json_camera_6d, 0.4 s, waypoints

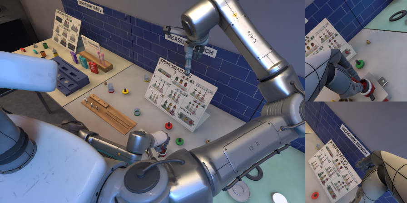R 142 -149 692, -1 70 72, 35 -67 65, 104, tips 9 -10 133, 25 112 135, 7 113 135, -11 113 131. L 50 235 901, 8 61 79, -77 54 -34, 0, tips 17 -38 134, 17 -59 136, 7 -47 76, -11 -44 67. Base. Camera 892, 1 -70 -72
{"right": {"position": [0.142, -0.149, 0.692], "rotation": [-0.935, -0.259, 0.242, 0.355, -0.667, 0.655], "gripper": 0.104, "thumb": [0.009, -0.010, 0.133], "index": [0.025, 0.112, 0.135], "middle": [0.007, 0.113, 0.135], "ring": [-0.011, 0.113, 0.131]}, "left": {"position": [0.050, 0.235, 0.901], "rotation": [0.635, 0.580, -0.510, -0.769, 0.540, -0.343], "gripper": 0.000, "thumb": [0.017, -0.038, 0.134], "index": [0.017, -0.059, 0.136], "middle": [0.007, -0.047, 0.076], "ring": [-0.011, -0.044, 0.067]}, "base": [0.000, 0.000, 0.000]}

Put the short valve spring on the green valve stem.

{"right": {"position": [0.142, -0.149, 0.693], "rotation": [-0.935, -0.259, 0.243, 0.355, -0.667, 0.655], "gripper": 0.104, "thumb": [0.009, -0.010, 0.133], "index": [0.025, 0.112, 0.135], "middle": [0.007, 0.113, 0.135], "ring": [-0.011, 0.113, 0.131]}, "left": {"position": [0.050, 0.235, 0.901], "rotation": [0.635, 0.580, -0.510, -0.769, 0.540, -0.343], "gripper": 0.013, "thumb": [0.015, -0.028, 0.134], "index": [0.016, -0.071, 0.136], "middle": [0.007, -0.047, 0.078], "ring": [-0.011, -0.044, 0.069]}, "base": [0.000, 0.000, 0.000]}
